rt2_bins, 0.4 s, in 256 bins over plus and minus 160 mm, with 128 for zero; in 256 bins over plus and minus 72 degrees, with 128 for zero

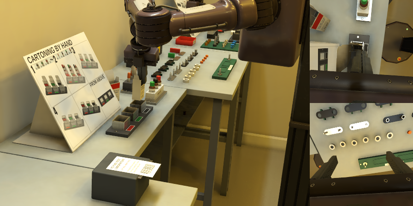R 467 -520 214, 0 0 -100, 0 -100 0, 110. L 451 93 125, 3 -30 -95, -99 -10 0, 0. Base. Camera -177 1659 612, 33 -89 -32, -93 -36 6

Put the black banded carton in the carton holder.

0 128 128 128 128 128 128 0 127 128 108 129 127 128 255 128 128 128
